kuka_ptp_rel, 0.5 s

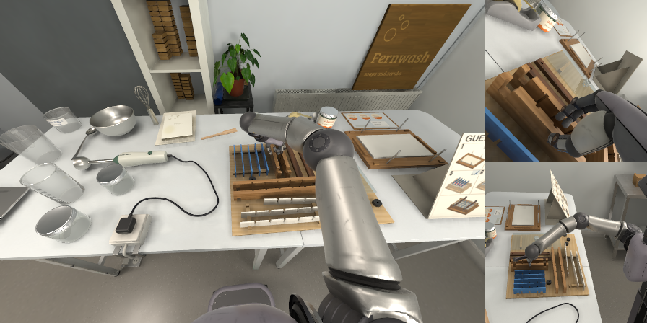R joints 108 13 45 58 94 93 -52, 602 -192 71, 0 -10 -100, -2 -99 10, 18, tips 12 24 105, 20 55 106, 5 55 105, -9 34 56. Torso joints 845. Base. Head -6 49. Camera 129 -9 565, 66 -6 -75, -10 -100 0

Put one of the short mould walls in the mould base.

PTP_REL {A1 -1.07, A2 -0.16, A3 -0.22, A4 -0.36, A5 -0.27, A6 -0.73, A7 0.45}
GRIP(18.5)
